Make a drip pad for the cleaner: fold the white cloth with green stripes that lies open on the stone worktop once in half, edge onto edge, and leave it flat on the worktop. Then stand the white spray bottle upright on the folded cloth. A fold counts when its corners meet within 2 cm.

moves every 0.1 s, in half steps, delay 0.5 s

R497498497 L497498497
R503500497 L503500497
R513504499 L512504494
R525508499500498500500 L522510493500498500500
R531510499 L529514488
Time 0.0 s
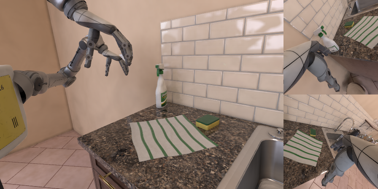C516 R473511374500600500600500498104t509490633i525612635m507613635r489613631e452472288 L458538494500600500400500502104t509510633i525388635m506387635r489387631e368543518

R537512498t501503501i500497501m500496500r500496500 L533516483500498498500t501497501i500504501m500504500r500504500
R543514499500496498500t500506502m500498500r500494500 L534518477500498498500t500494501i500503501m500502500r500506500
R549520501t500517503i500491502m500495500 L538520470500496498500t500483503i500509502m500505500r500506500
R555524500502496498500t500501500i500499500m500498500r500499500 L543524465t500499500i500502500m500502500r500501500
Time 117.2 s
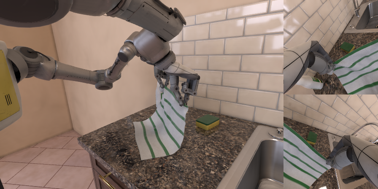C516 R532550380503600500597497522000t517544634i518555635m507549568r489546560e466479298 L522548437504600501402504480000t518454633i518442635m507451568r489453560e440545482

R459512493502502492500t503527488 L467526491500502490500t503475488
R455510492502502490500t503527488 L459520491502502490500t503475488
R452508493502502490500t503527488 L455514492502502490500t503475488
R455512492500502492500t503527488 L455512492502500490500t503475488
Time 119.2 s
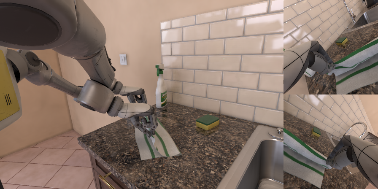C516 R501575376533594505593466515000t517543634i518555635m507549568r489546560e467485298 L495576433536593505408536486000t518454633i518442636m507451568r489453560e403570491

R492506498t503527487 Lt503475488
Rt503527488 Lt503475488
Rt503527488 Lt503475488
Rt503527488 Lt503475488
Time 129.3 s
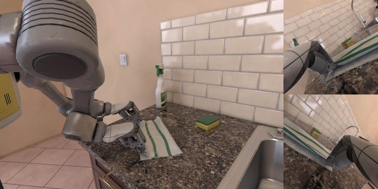C516 R493588375551586507585448512000t517542635i519554635m507548569r489546561e469497312 L489589433560579515424562480000t518454633i518442636m507451569r489454561e381585482

Rt500499500i499500500 Lt500500501i500499500
R496498499t500499500i499500500e498492510
R492498498i500501500e496488520 L492498498t500501500
R484498496e497484522 L484498498
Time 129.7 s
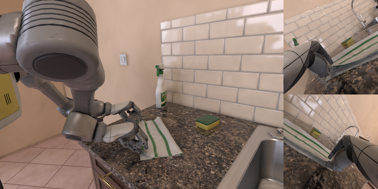C516 R493589375551586507585448512004t516536634i517565636m507547580r489544570e469497312 L489589433560579515424561480004t516464634i517435635m507453579r489456570e380585482

R481496494502498500500e497484514 L478496499e482496500
R476496490501494504500 L470498497e479500501
R472496488498492510500 L466498496500502502500e482500508
R474488488497488512500 L468490497498508510500
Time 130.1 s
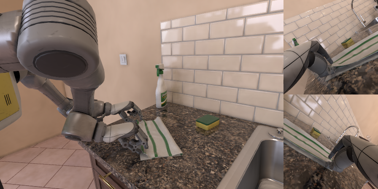C516 R493589375551586507585448512005t516536634i517565636m507547580r489544571e469497312 L489589433560579515424561480005t516465635i517434635m507453580r489457571e381585482

R478490489498488510500 L474490498497510514500
R487494493499494506500 L484494498
hold
R498498500
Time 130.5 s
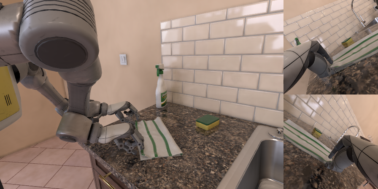C516 R488588374549587509585450514005t516535634i517566636m507547580r489544571e468494315 L484589433560579515424561480005t516465634i517434635m507453580r489457571e377585482

hold
R498494498500498502500 L498492500500500502500t499504500i499496500
R499484494499496504500 L498480502499498506500t499507500i499492500
R503474488496494507500 L498466510498494510500t498510500i499490501
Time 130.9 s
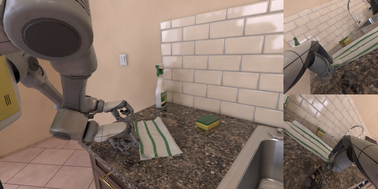C516 R485587372543590510587455520005t516535634i517566636m507547580r489544571e468489311 L479588433555583511419556483005t516465634i517434635m507453580r489457571e375582486

R505466479496490509500 L499458522497490514500t499509500i500491501
R507462469495486513500 L499454539496490516500i500494500e542474522
R508466457495484515500 L501452551496488518500e538462531
R511468451496484516500 L499456557496488520500e534460532
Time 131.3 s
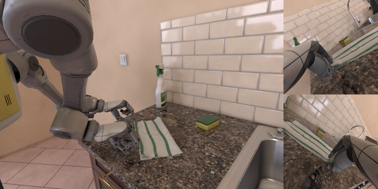C516 R485586372542590510588456521005t516535634i517566636m507547580r489544571e468488311 L479587433554584511418555483008t516467634i517432635m507453580r489457571e375582486

R513470452496486516500 L502462556496488520500e531462527
R512474458495488513500 L504472548496490518500e526468522
R511478470496490509500 L506478538499490512500e521474517
R507488479499494506500 L502486527500494508500e514482509
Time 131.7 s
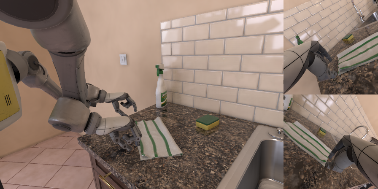C516 R486580367534593510589464529005t516535634i517566636m507547580r489544571e466478303 L479579439545589511414546476023t514477634i516422636m507453580r489457571e382579489

L501492513
hold
hold
hold
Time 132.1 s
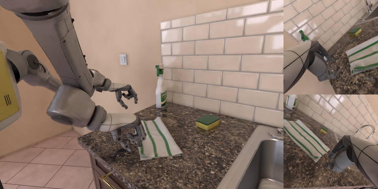C516 R488575358524597510588474539005t516535634i517566636m507547580r489544571e460466290 L480572451531594510411533468024t514477634i516421635m507453580r489457571e387571495

R499502504500496500500t500497500i500503500 L497498497
R504506511500492500500t499494500i499507500
R506512518500488500500t498491500i499510500
R509516525500484500500t498490500i499510500
R510520529502480498500i500507500e513532497
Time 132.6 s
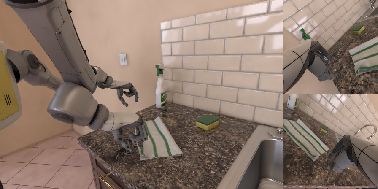C516 R489574357522597510588476541005t516535634i517566636m507547580r489544571e458463287 L480571453529595511411531466024t514477634i516421635m507453580r489457571e388569497

R514522530502478498500e516546483
R514526528502478498500e515554477
R513528525502478498500e515556479
R508530520502478498500e514558476
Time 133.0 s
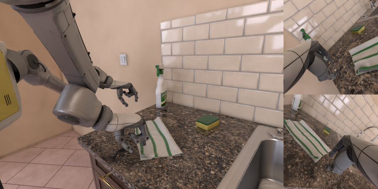C516 R490576360521597511585476547016t515528634i516574636m507547580r489544571e459464288 L480571453529595511411531466024t514477634i516421635m507453580r489457571e388569497

R505528515502480498500e512556474
R503526507502486498500e508548475
R500520500502490500500e504536480
R498510498e501522488
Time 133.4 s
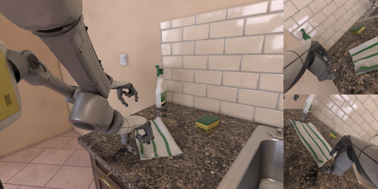C516 R493581367520597515576475560024t514523634i516579636m507547580r489544571e462472287 L480571453529595511411531466024t514477634i516421635m507453580r489457571e388569497

hold
hold
hold
R498492498498500502500i500499500 L511502486500506502500i500501500
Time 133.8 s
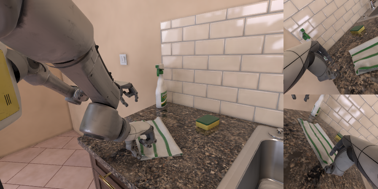C516 R495588370518597518568475568024t514523634i516579636m507547580r489544571e464482283 L480571453529595511411531466024t514477634i516421635m507453580r489457571e388569497

R500484500497498503500e498480510 L525510471499514504500
R503480503e499482506 L536520459499518506500
R508480508e499490506 L538528449499520506500
R515482516t500501500e502500511 L538534449497522505500
